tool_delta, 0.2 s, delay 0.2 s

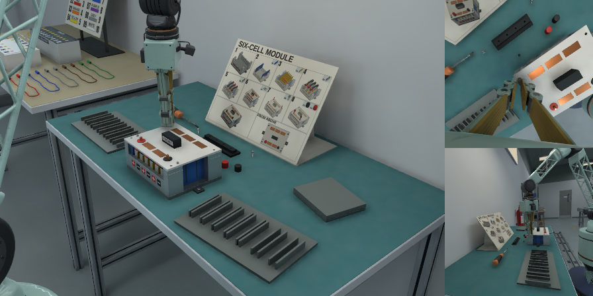R -159 554 1249, 0 100 0, -7 0 -100, 11. Camera 668, 0 46 89, 100 0 0

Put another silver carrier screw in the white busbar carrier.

R527497476500500482519
